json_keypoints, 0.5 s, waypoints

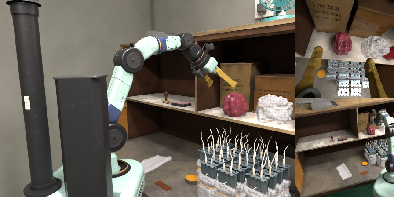R 322 -346 417, 45 -59 -67, -80 -60 0, 100. Camera -567 -216 502, 98 16 -15, 15 -99 -3
{"arm": {"points": [267.8, -274.7, 497.0, 369.4, -309.9, 416.8, 273.8, -382.3, 417.1]}}

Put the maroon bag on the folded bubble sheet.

{"arm": {"points": [325.5, -342.3, 418.1, 427.4, -376.5, 337.8, 332.4, -449.8, 338.1]}}
